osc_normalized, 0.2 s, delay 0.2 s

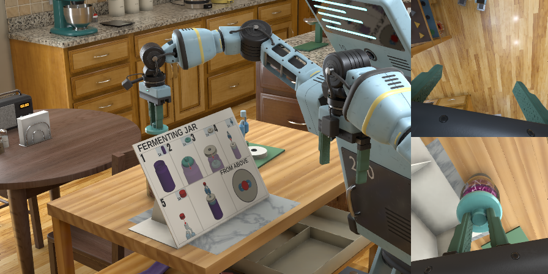R 408 -640 239, 0 1 -100, 13 -99 -1, 23. L 328 161 354, 0 0 -100, 0 100 0, 110. Base. Camera 1149 1202 886, -42 -85 -33, -89 45 -3

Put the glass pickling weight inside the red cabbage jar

[-0.024, 0.006, -0.129, 0.000, 0.000, 0.000, 1.00, 0.000, 0.000, 0.000, 0.000, 0.000, 0.000, -1.00, 0.000, 0.000, 0.000]
